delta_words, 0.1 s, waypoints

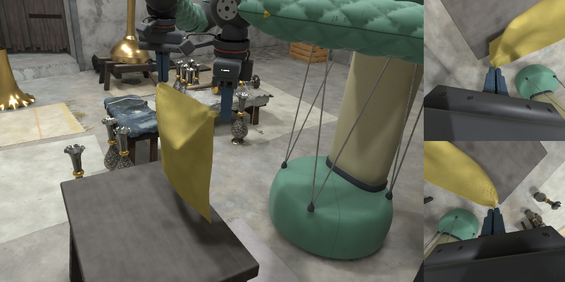R -116 274 870, 0 100 0, -99 0 17, 2. L 42 274 643, 0 100 0, 18 0 98, 2. Camera 1055, 2 47 88, 100 -5 0

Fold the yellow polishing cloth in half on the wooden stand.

R right 1 cw 1 close 2 L away 2 tipaway 0 close 2
